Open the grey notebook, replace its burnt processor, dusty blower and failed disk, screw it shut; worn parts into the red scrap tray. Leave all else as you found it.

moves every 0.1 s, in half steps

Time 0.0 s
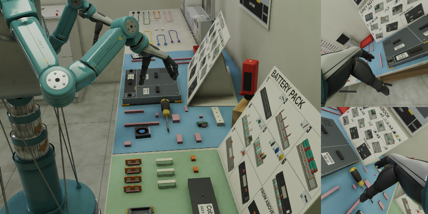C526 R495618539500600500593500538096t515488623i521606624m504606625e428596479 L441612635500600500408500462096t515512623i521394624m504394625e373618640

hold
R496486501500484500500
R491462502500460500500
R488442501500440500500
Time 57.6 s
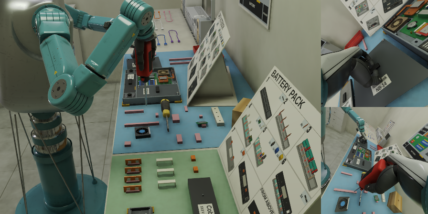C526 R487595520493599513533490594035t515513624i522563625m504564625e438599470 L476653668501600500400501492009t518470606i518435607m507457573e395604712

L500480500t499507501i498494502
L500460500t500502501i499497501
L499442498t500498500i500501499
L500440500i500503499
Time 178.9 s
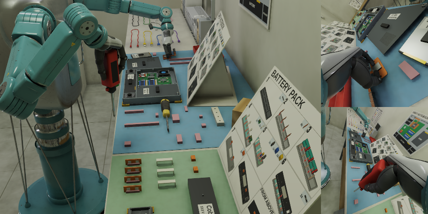C526 R463595503497599515559490580035t516513624i522563626m503564625e402599469 L507655698509600501496500600008t518470606i518437607m506456570e438587717

L498498501m500500497
L498494501
L498488501m500500497
L500480500
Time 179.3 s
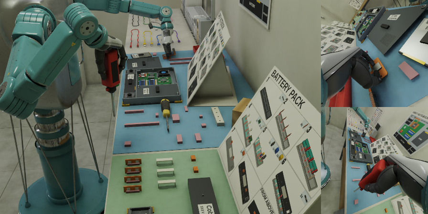C526 R463595503497599515559490580035t516513624i522563626m503564625e402599469 L506654699509600501496499600008t518470606i518437607m506456566e438586717

L500468500m500500497
L501458502e494476509
L501454502e494474509
L501458502m500499499
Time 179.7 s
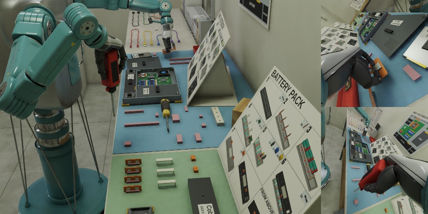C526 R463595503497599515559490580035t516513624i522563626m503564625e402599469 L507646699509600501496499600008t518470607i518437607m506456564e437582719

L502474499
hold
L500498500
hold
hold
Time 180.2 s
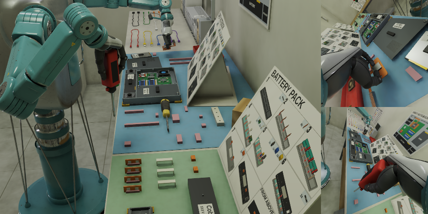C526 R463595503497599515559490580035t515513624i522563626m503564625e402599469 L507642699509600501496499600008t518470607i518437607m506455563e437581719

L497500460
L496498418500500503500
L494494395
L491492392500500503500e511494494
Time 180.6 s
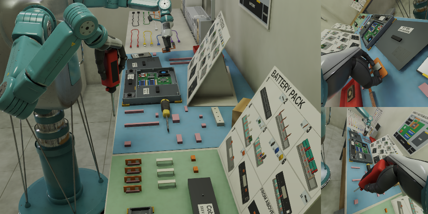C526 R463595503497599515559490580035t516513624i522563626m503564625e402599469 L506642688507600501496499600008t518470607i518437607m506455563e437581719

L491494392e517494490
L493494390497502502500e524496482
L493494390498502504500
L493494390
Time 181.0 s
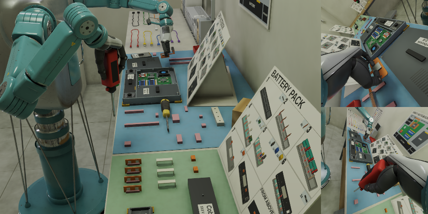C526 R463595503497599515559490580035t516513624i522563626m503564625e402599469 L504641662505600501497500600008t518470607i518437607m506455563e442580716

L492496389500500503500
L491496387498500504500e540500460
L492496386e544496455
L492494386498500501500e543496450
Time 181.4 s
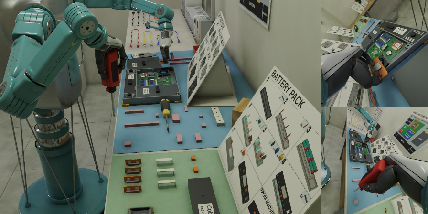C526 R463595503497599515559490580035t516513624i522563626m503564625e402599469 L502640641503600500497500600008t518470607i518437607m506455563e450580707

L491494387500500503500e542496446
L493494393498500504500
L497506415
L500516443
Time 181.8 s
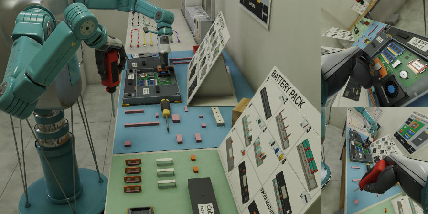C526 R463595503497599515559490580035t516513624i522563626m503564625e402599469 L501640616500600500497500600008t518470607i518437607m506455563e459581695

L500520473
L501518492
L501516502
L500514500
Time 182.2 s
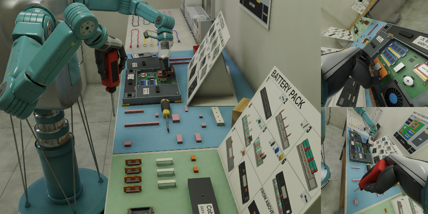C526 R463595503497599515559490580035t516513624i522563626m503564625e402599469 L501644613500600499497501600008t518470607i518437607m506455563e460583692

hold
hold
hold
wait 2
L501508502501502502500
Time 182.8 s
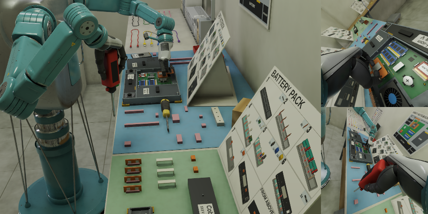C526 R463595503497599515559490580035t516513624i522563626m503564625e402599469 L501645613501600499497501600008t518470607i518437607m506455563e460584692

L503516500503502500500
L502518499
L502514499
L503508500
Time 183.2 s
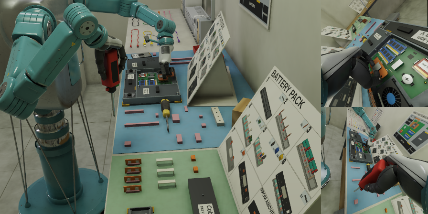C526 R463595503497599515559490580035t516513624i522563626m503564625e402599469 L501648613500600501498499600008t518470607i518437607m506455563e460585691

L502504499
L500502500
Rt504544486i498471486 L500502503
L498502504
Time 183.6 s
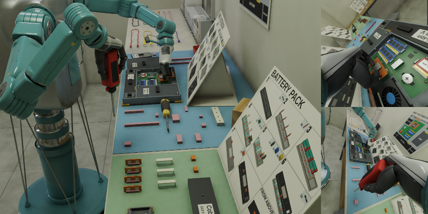C526 R463595503497599515559490580035t515513624i521563626m503564625e402599469 L501649613500600501498499600008t518470607i518437608m506455563e460586690

L497502502
L497502500
L499504498
hold
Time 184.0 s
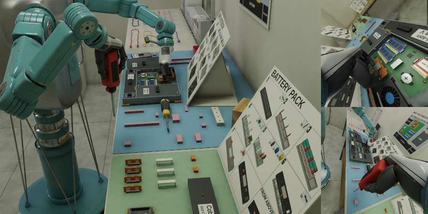C526 R463595503497599515559490580035t515513624i521563625m503564625e402599469 L501649613501600500498500600008t518470606i518437607m506455563e460586691

L502504499
L500506500
L500506500
L500504500
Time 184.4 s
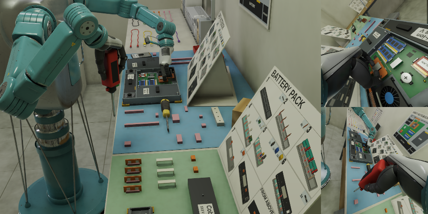C526 R463595503497599515559490580035t515513624i521563625m503564625e402599469 L501650613500600501498500600008t518470606i518437608m506455563e460587691

L500504500
hold
hold
L499504498
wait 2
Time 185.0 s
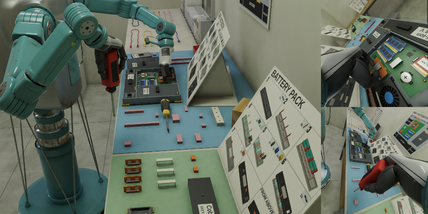C526 R463595503497599515559490580035t515513624i521563625m503564625e402599469 L501650613500600500498500600008t518470606i518437608m506455563e460587691

L500500500
hold
Lt499489495
hold
hold
L500500500
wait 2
Lt500492496i502508496
L499502498t500498499i501503499
Rt503544486 Lt500501500i500499500
L498502497t499502500i499498500
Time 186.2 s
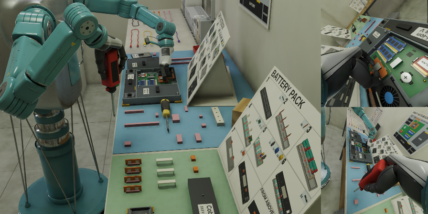C526 R463595503497599515559490580035t515513624i521563625m503564625e402599469 L501650613500600500498500600009t518470607i518437608m506455563e460587691

Lt499503500i499497500
Lt500503500
Li499497500
hold
Li499497501
hold
L500498500i500497501
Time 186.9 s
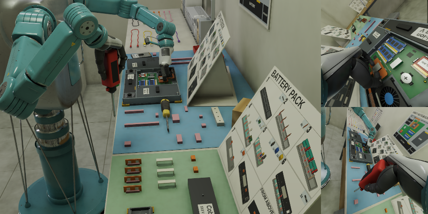C526 R463595503497599515559490580035t515513624i521563625m503564625e402599469 L501650613500600500498500600014t517474606i518434607m506455563e460587690

L500490500
L502480499
L503466500500500500500m500501502
L501462502i500501500m500501506
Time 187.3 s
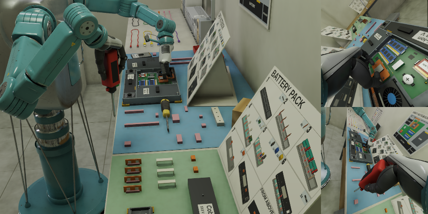C526 R463595503497599515559490580035t515513624i521563625m503564625e402599469 L501647612500600500498500600015t518474607i518432608m506455563e460585691

L500474503m500502507
Lt500499500m500500506
L500500500498500501500m500500505
Lm500499504
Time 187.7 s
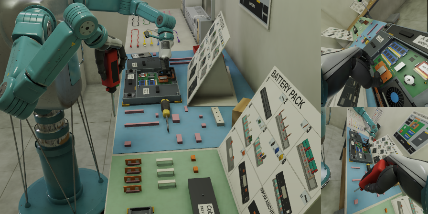C526 R463595503497599515559490580035t515513624i521563625m503564625e402599469 L501643613500600500498500600013t518473607i518433608m506457571e460584692

hold
hold
L486496531502476499500
L471492562502450499500i500501500
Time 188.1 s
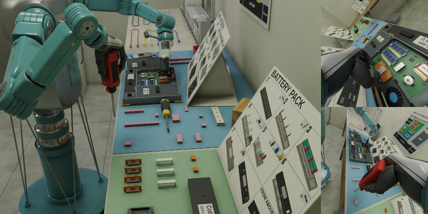C526 R463595503497599515559490580035t515513624i521563625m503564625e402599469 L501643615500600500492500600013t518473607i518433608m506456574e458583694

L463490580500436500500
L459492583498432501500e434468589
L458492584498430501500
L458492584498428501500
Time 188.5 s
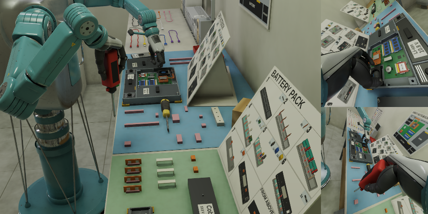C526 R463595503497599515559490580035t515513624i521563625m503564625e402599469 L492641632500600500446500584013t518473607i518433608m506456574e445577714

L462490586500426500500
L465490586500426500500
L462490586500428500500
L462488586501428502500
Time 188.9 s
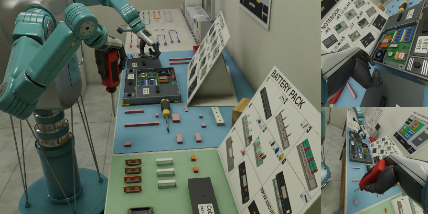C526 R463595503497599515559490580035t515513624i521563625m503564625e402599469 L484639650501600500411501546013t518473607i518433608m506456574e428578725

L463490585501430502500
L466498578500434500500
L474518559500450500500
L483536538501470502500
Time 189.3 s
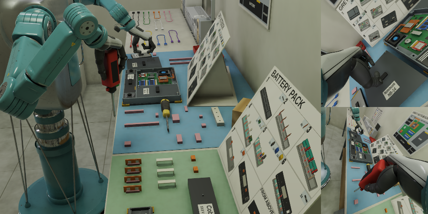C526 R463595503497599515559490580035t515513624i521563625m503564625e402599469 L478639666501600500400501502013t518473607i518433608m506456574e417578730

L493530518501486502500
L498512504
hold
hold
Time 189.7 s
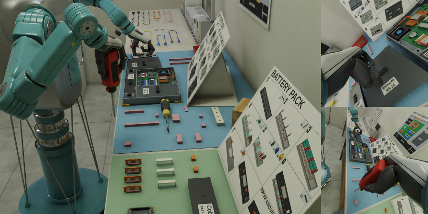C526 R463595503497599515559490580035t515513624i521563625m503564625e402599469 L477643668500600500400500496013t518473607i518433608m506456574e416579730

hold
L500524500500494500500e512506493
L500546500500488500500e522514489
L500546500500490500500
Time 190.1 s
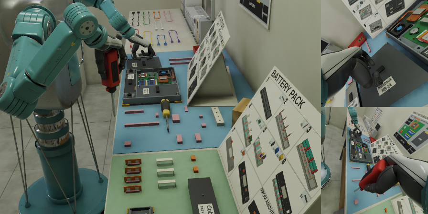C526 R463595503497599515559490580035t515513624i521563625m503564625e402599469 L477647668500600500400500491013t518473607i518433608m506456574e419580729

L500532500
L498524501500498500500
L498520501
L500512500
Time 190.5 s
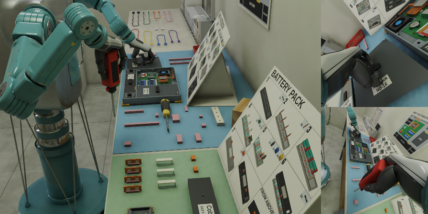C526 R463595503497599515559490580035t515513624i521563625m503564625e402599469 L477653668500600500401500489013t518473606i518434607m506456574e420583728

L500506500
Lt500498500i500502501
Lt500495500i500504501
hold
Lt500499500i500501500
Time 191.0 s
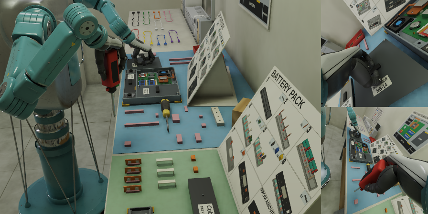C526 R463595503497599515559490580035t515513624i521563625m503564625e402599469 L477653668501600500401501489008t517469606i518437607m506456574e420583728

Lt501496498i501504498m500500498
Lt501493497i501507497m500500497
Lt501492497i501508497m500500497
Lt501493497i501507498m500500497
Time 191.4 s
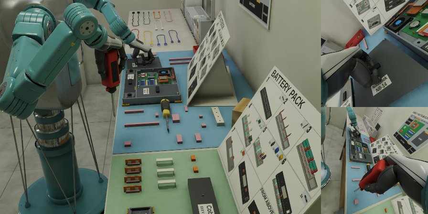C526 R463595503497599515559490580035t515513624i521563625m503564625e402599469 L477653668500600500401500489003t518466605i518440605m506456571e420583728

Lt501492497m500500497
L500498500i501507498m500500497
L498494501i501508498m500500497
L498490501t501491496i502508497m500500497
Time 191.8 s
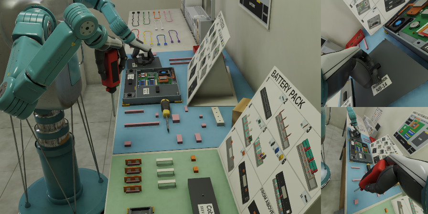C526 R463595503497599515559490580035t515513624i521563625m503564625e402599469 L477653668500600500401500489002t518466606i518441607m506456567e420583729

L500484500
L500470500t501490495i502509495m500500497
L500458500
L500454500
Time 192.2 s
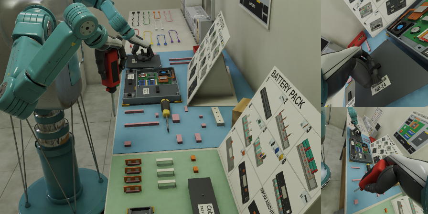C526 R463595503497599515559490580035t515513624i521563625m503564625e402599469 L477648668500600500401500489002t518466606i520441607m506456564e419581729

L502458499t501490496m500499499
L500476500
L500490500
hold
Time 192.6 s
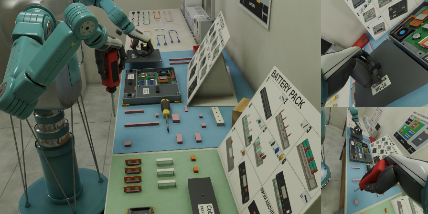C526 R463595503497599515559490580035t515513624i521563625m503564625e402599469 L477642668500600500401500489002t518465606i519441607m506455563e418579730

hold
hold
L508480467
L518462434
